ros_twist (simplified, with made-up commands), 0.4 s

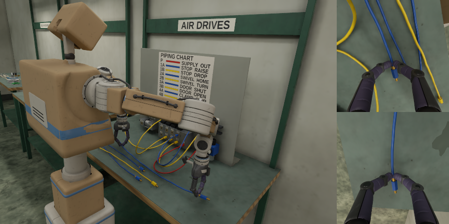R 298 -485 45, 0 0 -100, 100 5 0, 0, tips 0 -8 146, 0 9 147. L 314 90 44, -3 1 -100, -91 41 3, 1, tips 0 8 147, 0 -10 148. Base. Camera -340 -881 631, 70 65 -31, 69 -72 6

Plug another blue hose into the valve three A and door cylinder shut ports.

right_twist: {linear: {x: -0.033, y: 0.024, z: 0.063}, angular: {x: 0.02, y: -0.04, z: 0.54}}
right_gripper: {position: 0.000}
right_thumb: {thumb_x: 0.000, thumb_y: 0.000, thumb_z: 0.000}
right_index: {index_x: 0.000, index_y: 0.000, index_z: 0.000}
left_twist: {linear: {x: -0.064, y: -0.005, z: 0.045}, angular: {x: 0.18, y: 0.42, z: 0.18}}
left_gripper: {position: 0.000}
left_thumb: {thumb_x: 0.000, thumb_y: 0.000, thumb_z: 0.000}
left_index: {index_x: 0.000, index_y: 0.000, index_z: 0.000}
cmd_vel: {linear: {x: 0.000, y: 0.000}, angular: {z: 0.000}}
